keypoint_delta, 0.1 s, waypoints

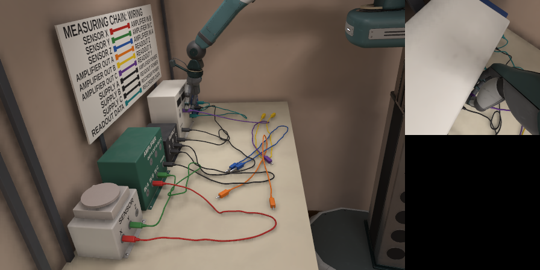R -106 451 1181, -32 78 -53, 17 60 78, 9, tips 12 36 123, 24 60 125, 5 61 125. Base. Camera 567, -4 44 90, 100 9 0

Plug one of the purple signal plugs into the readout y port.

R500500500498494492502507509t502493500i500505500m500504500 B499500500
